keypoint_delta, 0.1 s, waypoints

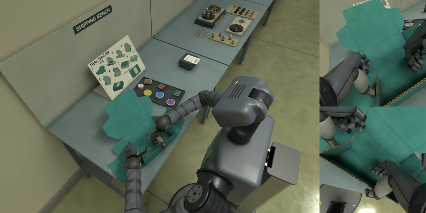R 0 1120 615, 33 88 -35, -62 48 62, 55, tips 15 11 124, 21 79 125, 4 83 124, -13 83 121, -28 85 109. L -144 1123 578, 21 92 32, 59 14 -79, 38, tips 14 -10 114, 15 -83 115, 6 -44 75, -10 -40 67, -21 -39 60. Base. Camera 1152, -1 77 63, 100 1 0

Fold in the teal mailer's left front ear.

R501508500507493496503500501t500501500i500507501m500505501r500499500l500500500 L531504501497500507500500498t500500500i500500500m500500500r500499500l500500500 B500500500
